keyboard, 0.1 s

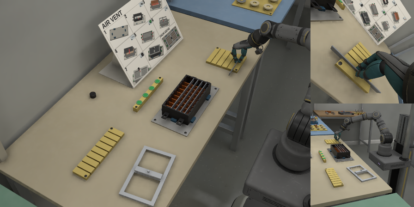R 351 1037 1287, 0 100 0, -86 0 51, 1, tips 13 32 105, 21 45 106, 5 45 106. Base. Camera 1922, -1 71 70, 100 2 0

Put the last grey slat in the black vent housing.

> r1 thumb 1 2 -2 index -1 0 -2 middle 0 1 -2
